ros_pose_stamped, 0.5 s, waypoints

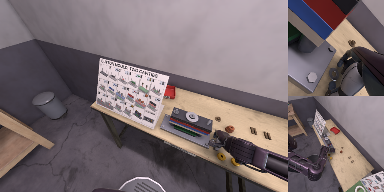R 461 -204 2, 0 0 -100, 100 -1 0, 22, tips 13 15 90, 14 64 92, 5 37 63, -8 34 55, -18 32 50. Base. Camera 123 32 556, 63 30 -72, 43 -90 0
pose: {position: {x: 0.4614, y: -0.2043, z: 0.0022}, orientation: {x: -0.710, y: -0.705, z: 0.000, w: 0.001}}
gripper: {position: 0.0222}
thumb: {thumb_x: 0.0130, thumb_y: 0.0155, thumb_z: 0.0903}
index: {index_x: 0.0137, index_y: 0.0639, index_z: 0.0916}
middle: {middle_x: 0.0050, middle_y: 0.0366, middle_z: 0.0629}
ring: {ring_x: -0.0081, ring_y: 0.0336, ring_z: 0.0550}
little: {little_x: -0.0182, little_y: 0.0323, little_z: 0.0503}
base: {forward: 0.0000, left: 0.0000, turn_left: 0.000}

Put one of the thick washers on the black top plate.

pose: {position: {x: 0.4633, y: -0.2040, z: -0.0041}, orientation: {x: -0.710, y: -0.705, z: 0.000, w: 0.001}}
thumb: {thumb_x: 0.0131, thumb_y: 0.0160, thumb_z: 0.0898}
index: {index_x: 0.0128, index_y: 0.0638, index_z: 0.0908}
middle: {middle_x: 0.0050, middle_y: 0.0359, middle_z: 0.0626}
ring: {ring_x: -0.0081, ring_y: 0.0336, ring_z: 0.0547}
little: {little_x: -0.0181, little_y: 0.0322, little_z: 0.0503}
base: {forward: -0.0002, left: -0.0001, turn_left: 0.000}
